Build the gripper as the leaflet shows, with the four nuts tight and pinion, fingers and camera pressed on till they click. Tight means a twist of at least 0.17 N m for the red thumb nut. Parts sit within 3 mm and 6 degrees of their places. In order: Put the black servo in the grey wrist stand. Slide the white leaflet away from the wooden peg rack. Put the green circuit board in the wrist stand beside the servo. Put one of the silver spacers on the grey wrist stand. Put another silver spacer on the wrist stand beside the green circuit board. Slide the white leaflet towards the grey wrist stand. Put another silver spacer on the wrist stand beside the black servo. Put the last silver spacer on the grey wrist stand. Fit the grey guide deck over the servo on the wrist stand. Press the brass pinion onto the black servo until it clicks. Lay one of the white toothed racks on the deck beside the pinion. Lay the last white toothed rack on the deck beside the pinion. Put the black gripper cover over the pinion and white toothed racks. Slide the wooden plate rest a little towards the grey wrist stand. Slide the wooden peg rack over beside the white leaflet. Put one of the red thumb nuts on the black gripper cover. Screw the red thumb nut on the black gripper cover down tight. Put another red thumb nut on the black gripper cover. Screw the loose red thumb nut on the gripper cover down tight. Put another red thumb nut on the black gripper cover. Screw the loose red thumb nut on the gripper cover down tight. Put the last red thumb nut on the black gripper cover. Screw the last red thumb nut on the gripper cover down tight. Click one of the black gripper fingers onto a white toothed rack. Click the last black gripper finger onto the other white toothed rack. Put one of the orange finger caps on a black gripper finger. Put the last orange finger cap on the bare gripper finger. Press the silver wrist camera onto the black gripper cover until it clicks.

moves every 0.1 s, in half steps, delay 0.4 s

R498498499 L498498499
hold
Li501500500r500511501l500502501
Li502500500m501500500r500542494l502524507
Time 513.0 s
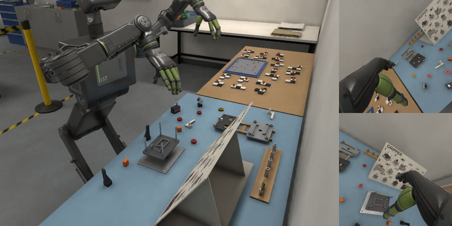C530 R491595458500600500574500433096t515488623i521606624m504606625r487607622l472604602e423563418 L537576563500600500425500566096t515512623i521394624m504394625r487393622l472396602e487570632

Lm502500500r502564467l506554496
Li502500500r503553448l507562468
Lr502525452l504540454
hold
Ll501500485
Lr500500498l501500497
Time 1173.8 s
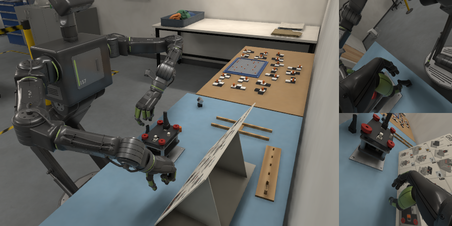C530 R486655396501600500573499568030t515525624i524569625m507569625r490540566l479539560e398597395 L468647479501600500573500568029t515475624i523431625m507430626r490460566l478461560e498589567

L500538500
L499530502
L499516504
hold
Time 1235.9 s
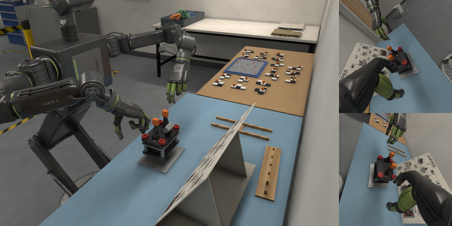C530 R463619418500600500586500552060t515509624i524584625m506584625r490540566l479539560e371582388 L499619484500600500532500595059t515490624i524416626m506416625r490459566l479461559e496576580

R469492557500532500500
R473500552500528500500
R479506541500522500500
R484508531500516500500
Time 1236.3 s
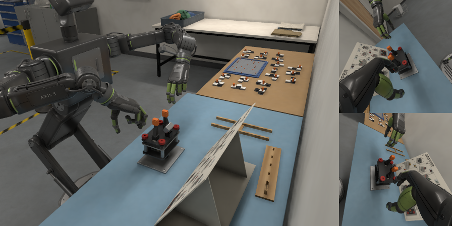C530 R458617427501600500592500539060t515509624i524584625m506584625r490540566l479539560e367580388 L499619484500600500532500595059t515490624i524416626m506416625r490459566l479461559e496576580

R488508524502510501500
R491506516502506501500
R493504510
hold
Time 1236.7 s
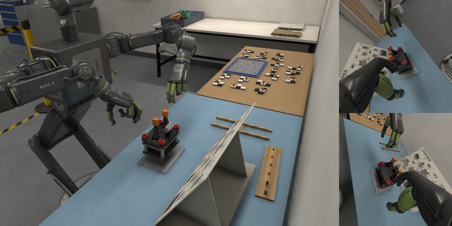C530 R453618436501600500598499522060t515509624i524584625m506584625r490540566l479539560e367579388 L499619485500600500532500595059t515490624i524416626m506416625r490459566l479461559e496576579

hold
R499498502
hold
hold
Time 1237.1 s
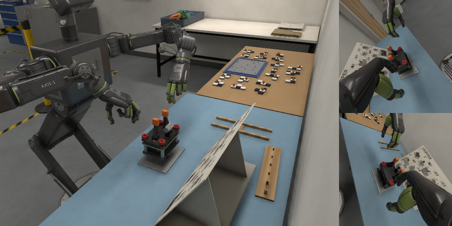C530 R452619438501600501598499519060t515509624i524584625m506584625r490540566l479539560e367579388 L499619484500600500532500595059t515490624i524416626m506416625r490459566l479461559e496576579

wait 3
R510494488t500513500i500488500m500489500 L494490492t500487500i500511500m500512500
R521494473500502500500 L491478481500502500500
R534506458500504500500t500513500i500488500m500488500 L487466462500506500500t500488500i500511500m500512500
R542524448498504499500t500503499i499499500m500499500e515504500 L481464448500510500500t501497499i499503499m500502499e503476444
R542548446498504499500t500506499i499498500m500498500r500500498l500500498 L474470437500512500500t502484496i499510498m500508497r500500498l500500499
R538566453500506500500t500499500i500499500r500500501l501500500 L473480433501512498500t500498500i500505500m500504500r500501500l500500501
